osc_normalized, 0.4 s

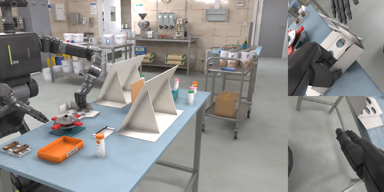R 272 -158 832, -6 -7 -100, 64 77 -9, 30, tips 55 104 74, 27 143 97, 4 154 102, -17 142 101, -40 124 84. L 440 94 887, -1 0 -100, 7 100 0, 0, tips 17 -44 123, 20 -56 125, 3 -52 124, -12 -48 121, -27 -51 109. Base. Camera 1470 -910 1380, -49 82 -30, 86 52 -1

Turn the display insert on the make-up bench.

[0.002, 0.000, -0.001, 0.000, 0.000, 0.000, 0.39, 0.000, 0.000, 0.000, 0.000, 0.000, 0.000, 0.000, 0.000, 0.000, 0.005, 0.000, 0.000, 0.000, 0.000, 0.000, 0.091, -0.005, 0.001, -0.003, 0.006, -0.409, 1.00, -0.007, 0.000, 0.006, 0.000, 0.000, 0.000, 0.000, 0.000, 0.000, 0.000, 0.000, 0.000, 0.000, 0.000, 0.000, 0.000, 0.000, 0.000]
